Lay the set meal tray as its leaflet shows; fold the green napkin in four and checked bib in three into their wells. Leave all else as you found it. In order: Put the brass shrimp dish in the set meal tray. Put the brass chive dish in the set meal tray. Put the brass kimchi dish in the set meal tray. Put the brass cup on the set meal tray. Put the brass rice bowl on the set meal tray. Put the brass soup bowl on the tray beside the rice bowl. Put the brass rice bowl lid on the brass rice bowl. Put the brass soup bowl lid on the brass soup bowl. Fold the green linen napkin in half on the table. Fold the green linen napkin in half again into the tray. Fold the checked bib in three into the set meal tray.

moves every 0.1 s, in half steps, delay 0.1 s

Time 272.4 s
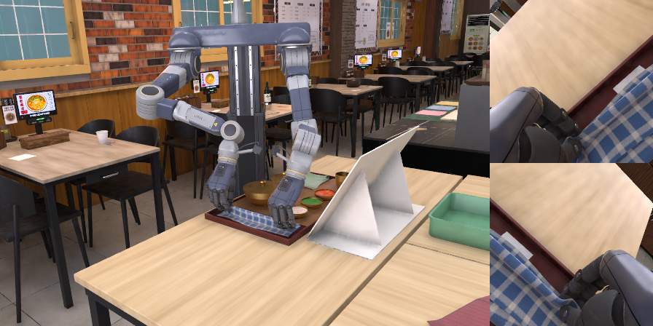C517 R480630555511598514449517415000t516543622i523554625m504551624r487547622l473549609e418551596 L520630522511599513572483567000t515454622i522444627m503448625r487453622l472451609e547584606

R494504495 L495504496501500498500
R494506495503500499500 L494506493
R494506495 L494506495503500499500
hold
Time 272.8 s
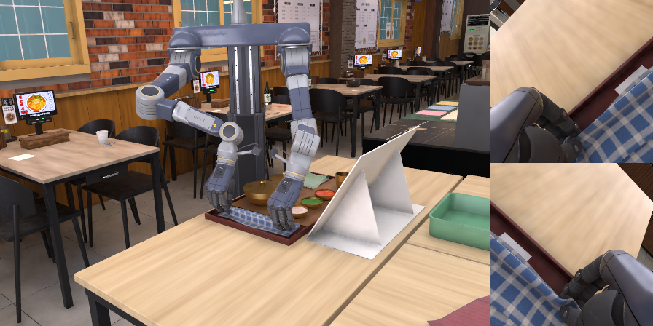C517 R479631553511598515450518416000t516543622i523554625m504551624r487547622l473549609e417551596 L520632521512598514572482567000t515454622i522444627m503448625r487453622l472451609e546583604

R497500501 L500498500
hold
hold
hold
R499498502t502520491i497485494m501496498r500501500l499501500 L499498502t503481490i498519492m501506496r500499500l500499500
